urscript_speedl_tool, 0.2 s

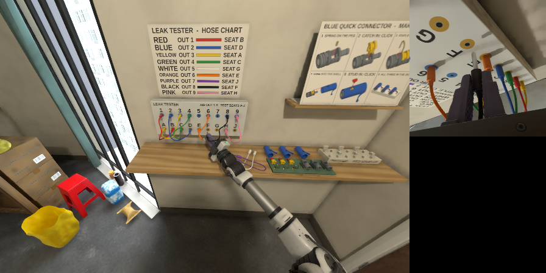R 18 392 605, -53 -25 81, -44 90 -1, 13. Base. Camera 1365, 0 54 84, 100 0 0

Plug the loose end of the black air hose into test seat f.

speedl(in_tool([0.011, -0.014, 0.019, 0.04, -0.15, -0.06]), a=5)
rq_move(255)
set_base([0.000, 0.000, 0.00])
